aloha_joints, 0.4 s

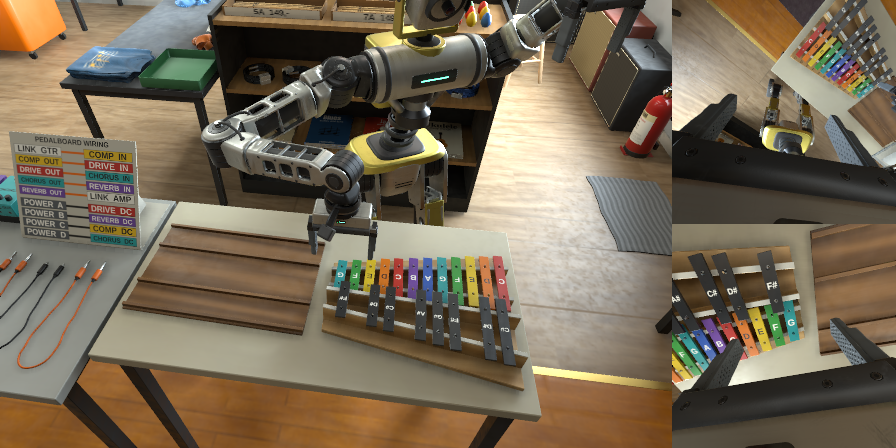R joints 59 73 -55 118 -95 99 70, 370 -325 168, 0 0 -100, -46 -89 0, 108. L joints 146 21 -106 68 -42 115 -129, 384 122 537, 0 0 -100, 0 -100 0, 110. Torso joints 443. Base. Camera 944 -542 852, -67 24 -70, 34 94 0
[2.556, 0.364, -1.843, 1.186, -0.739, 2.003, -2.258, 1.00, 1.033, 1.269, -0.956, 2.060, -1.663, 1.724, 1.215, 0.98, 0.443, 0.000, 0.000, 0.000]

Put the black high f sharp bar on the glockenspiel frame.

[2.556, 0.364, -1.843, 1.185, -0.740, 2.003, -2.259, 1.00, 1.050, 1.333, -0.918, 2.198, -1.583, 1.757, 1.304, 1.00, 0.443, 0.000, 0.000, 0.000]
